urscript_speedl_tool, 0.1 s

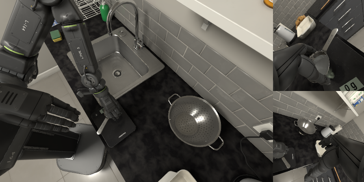R -191 285 90, 0 100 0, 99 0 -14, 81, tips 13 -10 103, 18 89 104, 3 89 105, -11 90 102, -24 88 86. L -133 606 197, 0 100 2, -60 -1 80, 73, tips 12 -1 106, 18 -87 104, 3 -85 105, -11 -83 102, -23 -83 88. Camera 1609, 0 89 45, 100 1 0

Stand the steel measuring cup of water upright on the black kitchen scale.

speedl(in_tool([-0.003, -0.002, -0.001, 0.00, 0.00, 0.00]), a=5) # right
rq_move(0) # right
set_thumb([0.000, 0.000, 0.000]) # right
set_index([0.000, 0.000, 0.000]) # right
set_middle([0.000, 0.000, 0.000]) # right
set_ring([0.000, 0.000, 0.000]) # right
set_little([0.000, 0.000, 0.000]) # right
speedl(in_tool([0.050, -0.081, 0.076, 0.01, 0.01, 0.13]), a=5) # left
rq_move(72) # left
set_thumb([0.000, 0.000, 0.000]) # left
set_index([-0.010, -0.013, -0.003]) # left
set_middle([0.012, 0.012, 0.009]) # left
set_ring([0.000, 0.000, 0.000]) # left
set_little([0.000, 0.000, 0.000]) # left
